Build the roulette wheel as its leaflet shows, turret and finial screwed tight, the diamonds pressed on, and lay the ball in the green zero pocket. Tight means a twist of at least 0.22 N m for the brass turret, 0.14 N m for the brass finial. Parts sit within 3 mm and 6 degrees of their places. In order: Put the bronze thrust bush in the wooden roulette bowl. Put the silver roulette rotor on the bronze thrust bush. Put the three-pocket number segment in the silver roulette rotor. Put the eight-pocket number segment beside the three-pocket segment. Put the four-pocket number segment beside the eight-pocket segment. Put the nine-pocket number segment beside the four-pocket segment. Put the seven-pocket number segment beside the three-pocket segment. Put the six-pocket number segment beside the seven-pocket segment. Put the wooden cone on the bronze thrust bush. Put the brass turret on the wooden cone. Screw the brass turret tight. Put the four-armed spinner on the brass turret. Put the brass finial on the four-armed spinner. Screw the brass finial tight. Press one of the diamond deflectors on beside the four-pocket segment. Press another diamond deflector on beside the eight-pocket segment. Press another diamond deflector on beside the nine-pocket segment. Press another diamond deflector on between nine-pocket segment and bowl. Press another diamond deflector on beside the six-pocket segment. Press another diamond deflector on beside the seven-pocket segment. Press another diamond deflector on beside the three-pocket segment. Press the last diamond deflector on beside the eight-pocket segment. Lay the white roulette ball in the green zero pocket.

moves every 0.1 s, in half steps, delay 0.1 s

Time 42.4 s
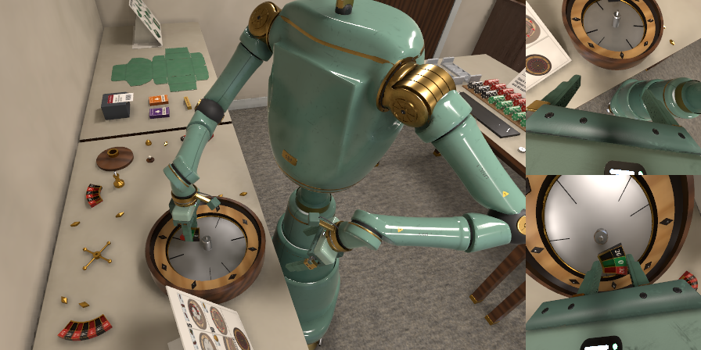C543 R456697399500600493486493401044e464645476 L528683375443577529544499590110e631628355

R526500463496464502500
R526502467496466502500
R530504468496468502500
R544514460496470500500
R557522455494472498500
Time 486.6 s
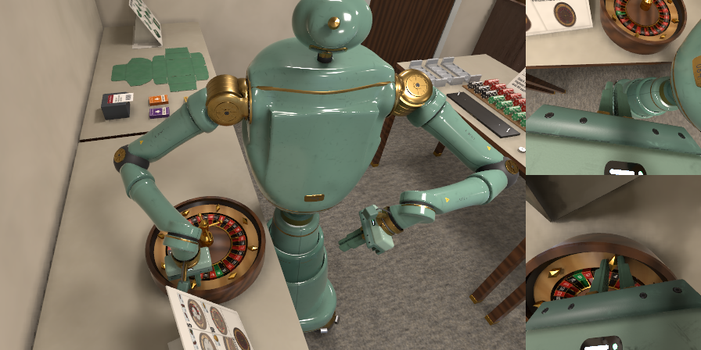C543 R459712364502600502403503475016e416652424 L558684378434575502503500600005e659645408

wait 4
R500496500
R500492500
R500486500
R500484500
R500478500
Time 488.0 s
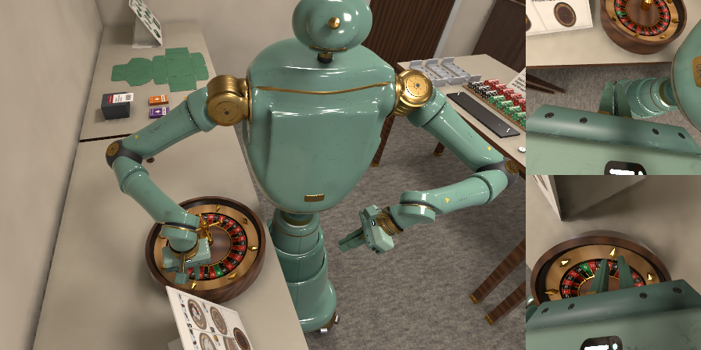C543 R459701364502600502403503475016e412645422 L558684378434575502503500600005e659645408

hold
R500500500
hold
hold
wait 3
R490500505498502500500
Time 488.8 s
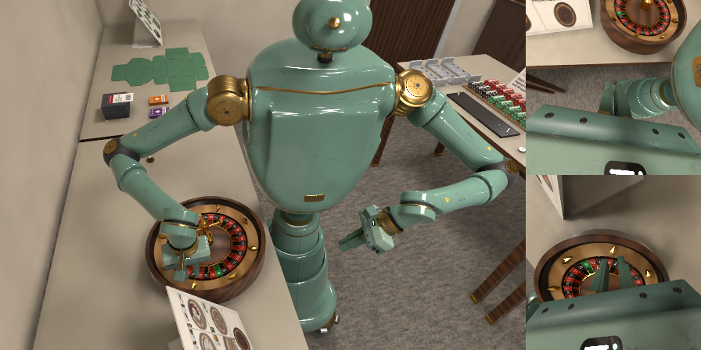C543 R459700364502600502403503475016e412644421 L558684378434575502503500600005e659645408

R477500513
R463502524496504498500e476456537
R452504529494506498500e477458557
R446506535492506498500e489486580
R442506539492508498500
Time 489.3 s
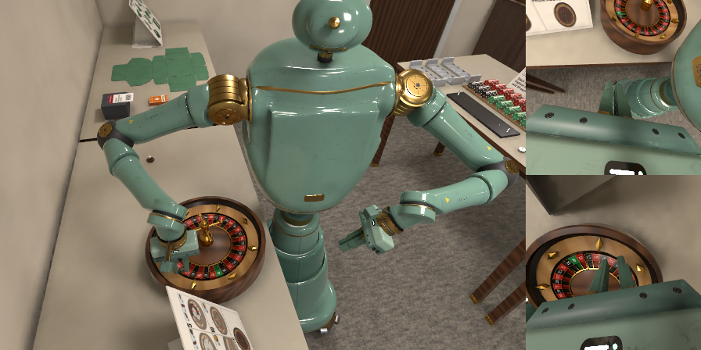C543 R450700369504600498402503479016e408636429 L557684378434575502503500600005e659644408

R442512539492508500500
R448516535494506502500
R460520530496506502500e522530563
R471522520
R485520511500502500500
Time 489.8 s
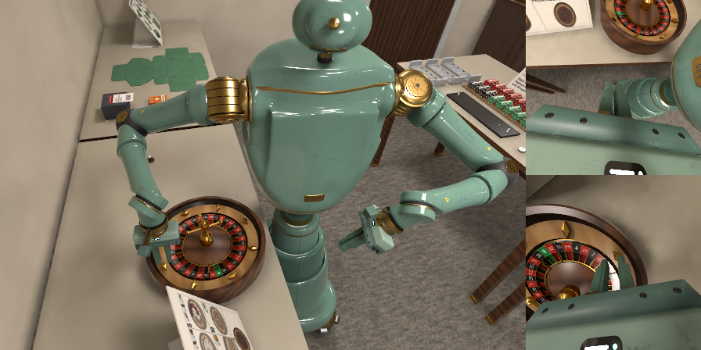C543 R437703378505600492401503484016e411642452 L557684378434575502503500600005e659645408

R496516504
R500510502
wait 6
R500500500
hold
R500504500
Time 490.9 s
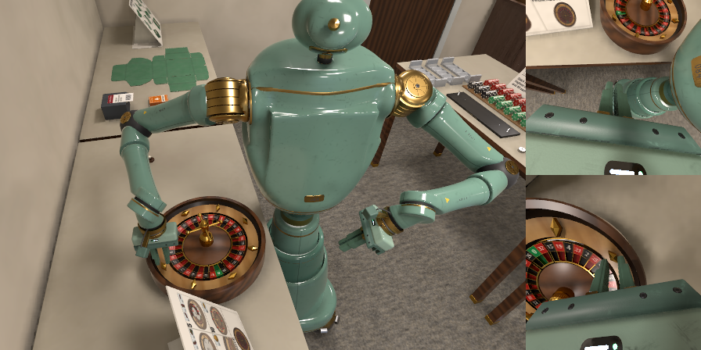C543 R435707379504600492401503485016e413644455 L558684378434575502503500600005e659645408

R500508498
R500512500
R498512500
R498510500
R500508500500500502500
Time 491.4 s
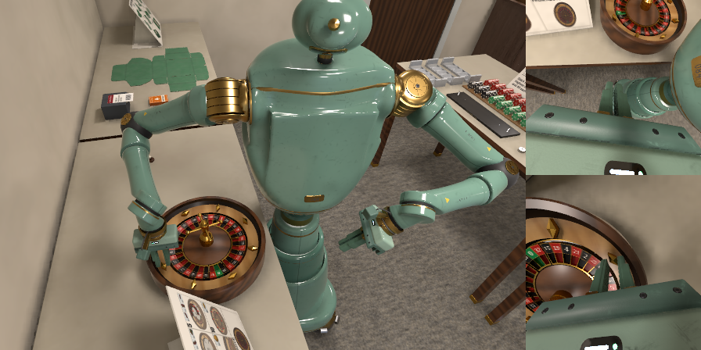C543 R435709379505600492401503485016e413645454 L558684378434575502503500600005e659645408

R500506500
R500504500
hold
hold
hold
hold
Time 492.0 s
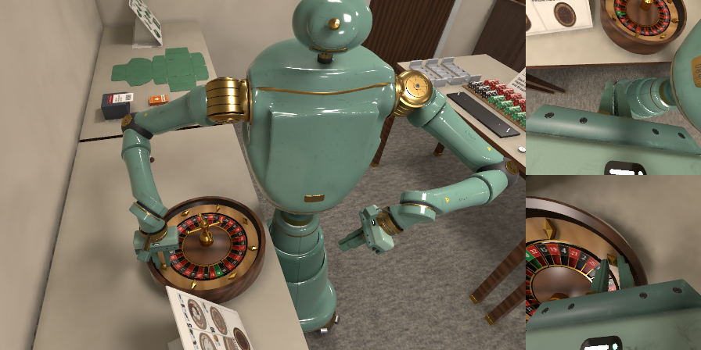C543 R435710379503600492401502485016e413646454 L558684378434575502503500600005e659645408

hold
hold
hold
R500504502
hold
hold
R500504502500500498483
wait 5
R500508500
R500510500
R500514502
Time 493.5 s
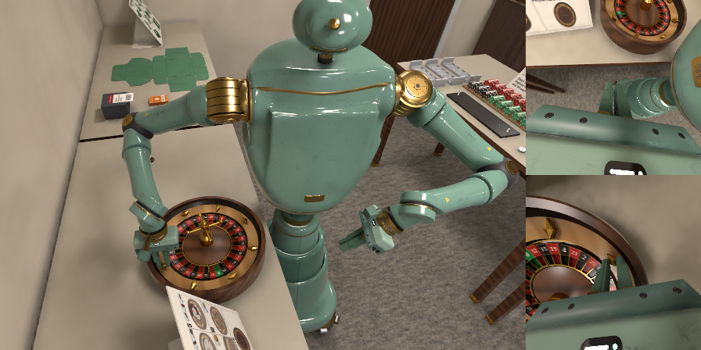C543 R435711379504600492401503485013e414646455 L558684378434575502503500600005e659645408

R498516502
hold
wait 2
R500512502
hold
R500510502502502500500
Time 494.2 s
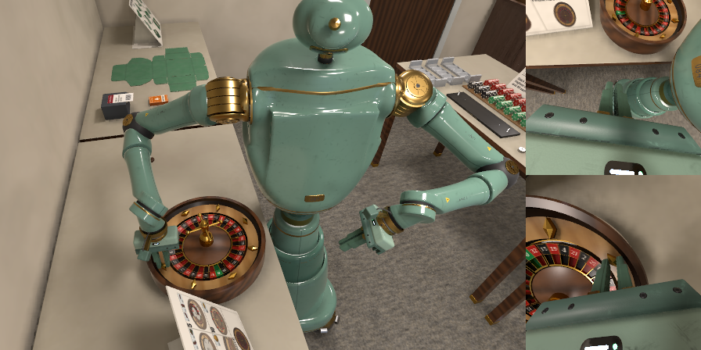C543 R435711379504600491401502484013e414646455 L558684378434575502503500600005e659645408

R500510502502506500500
R500510502500508500500
R500510502500508500500
hold
R500510502502504498500
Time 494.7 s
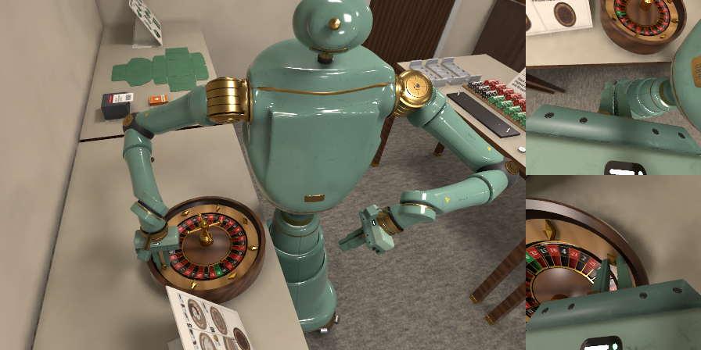C543 R435711379503600491401502487013e414646455 L558684378434575502503500600005e659645408

hold
hold
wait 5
R500510502500502498514
R500510502500502498504
hold
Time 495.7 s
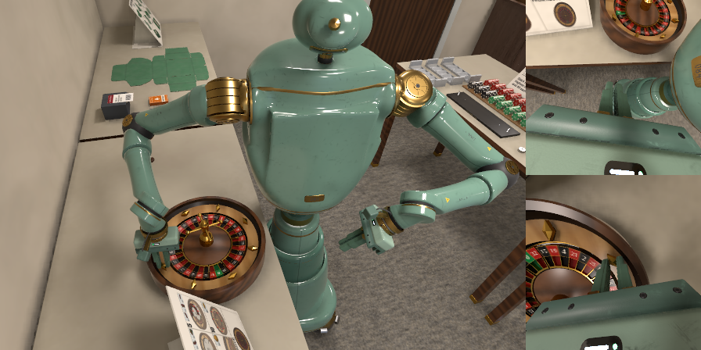C543 R435711379503600491401502487017e414646455 L558684378434575502503500600005e659645408

hold
R498506500502502500500
hold
hold
hold
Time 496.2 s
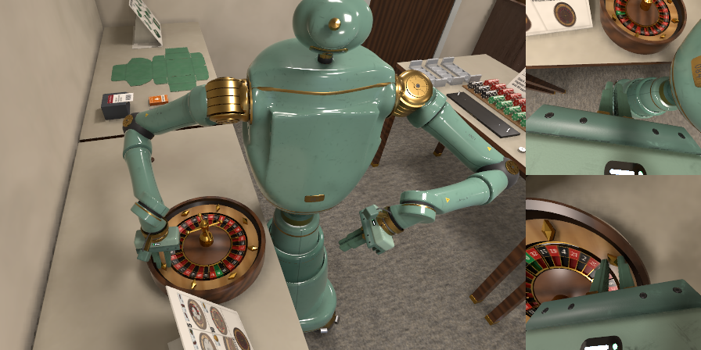C543 R436711379503600491401502489016e414646455 L558684378434575502503500600005e659645408

hold
R498502500
R498498500
R498492500
R498484500
R500476500e500494504
R500470500
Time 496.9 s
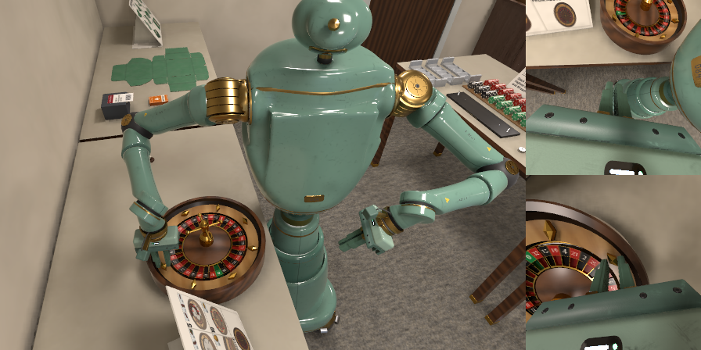C543 R435710379504600492401503489017e413645455 L557684378434575502503500600005e659645408

R500458500
R500448500
R500462500
hold
hold
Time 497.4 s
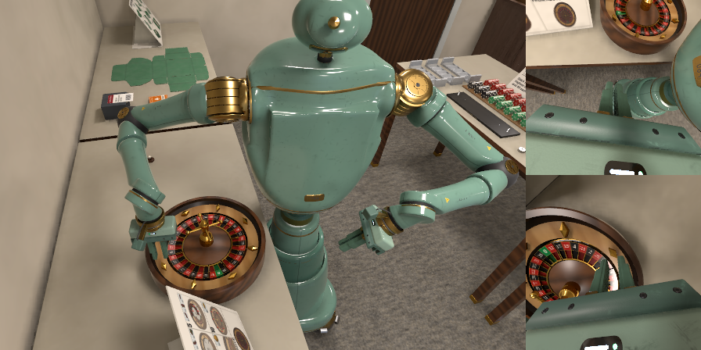C543 R435699379503600492401502489017e411641455 L558684378434575502503500600005e659644408

hold
hold
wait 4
R493500512500498500509
R487500525502498500500
R478498543504494500500e519512547
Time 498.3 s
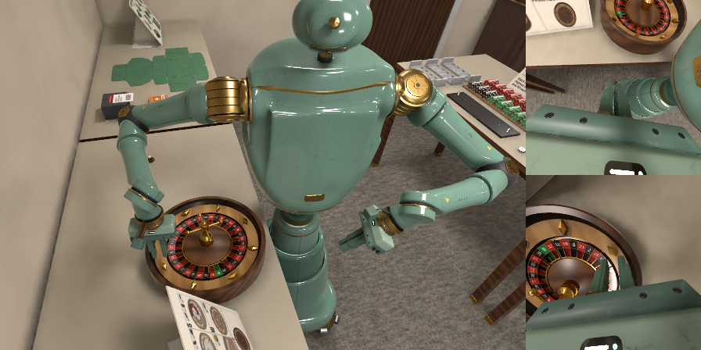C543 R434699380504600492401503488017e412641456 L558684378434575502503500600005e659644408

R467498556504492500500e536524566
R458500572506490500500e554532579
R453500583508490502500e570542580
R455502592508490502500e574542574
R459504592508492502500e576536566
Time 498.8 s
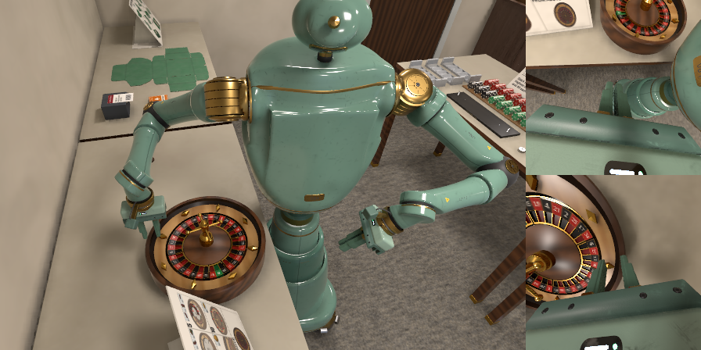C543 R426699396504600496402503481026e424648474 L558684378434575502503500600005e659644408

R463504594508492502500e573522560
R467504594510494505500e575522550
R468506596510494505500
R469508594508494502500e564506540
R467508594508496502500e571520526
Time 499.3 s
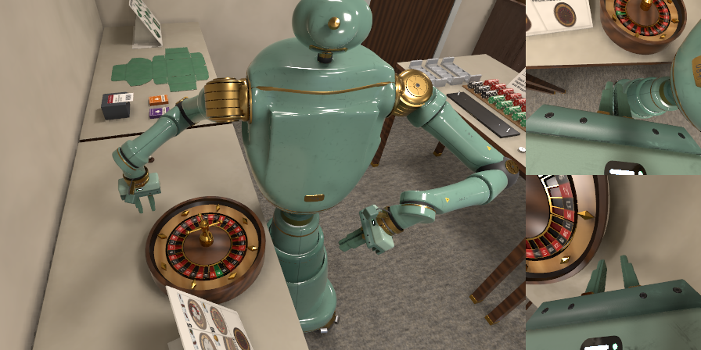C543 R416700421502600503403502474026e444654489 L558684378434575502503500600005e659645408

R469506594508496502500e565520518
R468506596508494502500
R468508596508494504500e547500519
R470506596508496504500e543502514
R475506595508496502500
